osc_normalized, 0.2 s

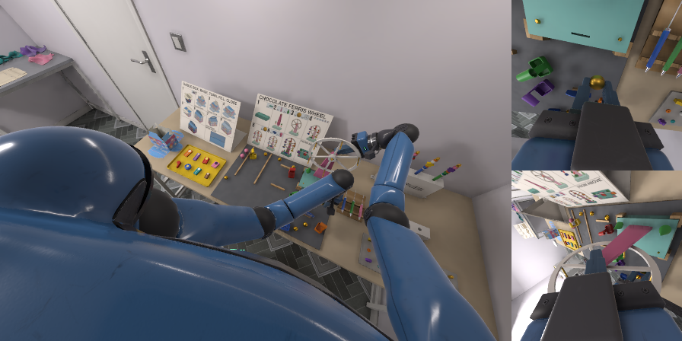R 678 -82 247, -5 71 -70, -1 -71 -71, 0. L 503 -110 84, 5 0 -100, -2 -100 0, 27. Base. Camera 94 31 823, 49 24 -84, 44 -90 0

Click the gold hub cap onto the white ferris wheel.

[0.000, 0.000, 0.000, 0.000, 0.000, 0.000, 1.00, 0.051, 0.028, 0.094, -0.007, -0.221, -0.001, 0.60, 0.000, 0.000, 0.000]
